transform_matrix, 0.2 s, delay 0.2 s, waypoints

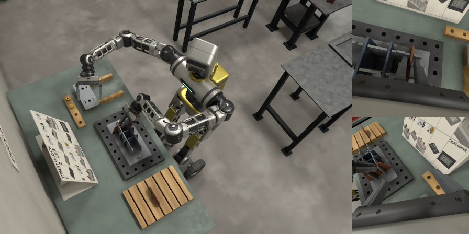R 518 -326 160, 42 65 -64, 84 -54 0, 108. L 446 -128 74, 63 -9 -77, -14 -99 0, 17. Base. Camera 909 611 1658, -40 -32 -86, -76 63 12
right matrix: 0.344 0.842 0.415 0.518 0.540 -0.540 0.646 -0.326 0.768 0.002 -0.640 0.160; gripper: 0.108
left matrix: 0.767 -0.138 0.627 0.446 -0.107 -0.990 -0.086 -0.128 0.633 -0.001 -0.774 0.074; gripper: 0.017
base: 0.000 0.000 0.000

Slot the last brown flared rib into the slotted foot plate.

right matrix: 0.347 0.840 0.416 0.518 0.539 -0.542 0.645 -0.326 0.768 0.001 -0.641 0.160
left matrix: 0.769 -0.143 0.623 0.440 -0.114 -0.990 -0.087 -0.127 0.629 -0.004 -0.777 0.091
